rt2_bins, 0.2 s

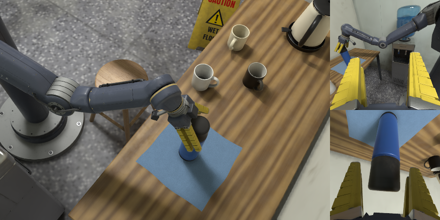R 850 -441 1008, 58 -12 -81, 20 98 0, 109. L 470 76 1157, -20 -98 -7, -98 20 6, 110. Camera 673 -875 2003, 5 45 -89, 100 3 7

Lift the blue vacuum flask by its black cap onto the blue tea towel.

0 118 130 141 128 128 128 0 128 128 128 128 128 128 0
